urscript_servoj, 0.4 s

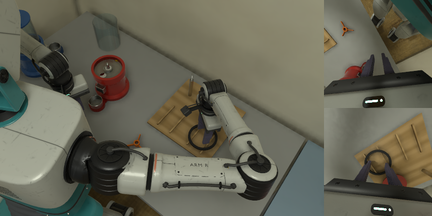R joints 73 75 -89 107 -99 77 -88, 401 -394 44, 0 0 -100, 85 52 0, 52. L joints 93 19 -94 128 -90 86 -23, 272 31 136, 0 0 -100, -75 67 0, 28. Torso joints 358. Base. Camera -147 -428 996, 53 19 -83, 33 -94 0
servoj([1.2806, 1.3099, -1.5559, 1.8661, -1.7223, 1.3401, -1.5438]) # right
rq_move(151) # right
servoj([1.6201, 0.3243, -1.6403, 2.2261, -1.5683, 1.4982, -0.4003]) # left
rq_move(200) # left
set_torso([0.358])
set_base([0.000, 0.000, 0.0000])

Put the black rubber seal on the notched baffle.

servoj([1.2598, 1.3012, -1.5648, 1.8539, -1.7361, 1.3134, -1.5433]) # right
set_base([0.000, 0.000, 0.0002])
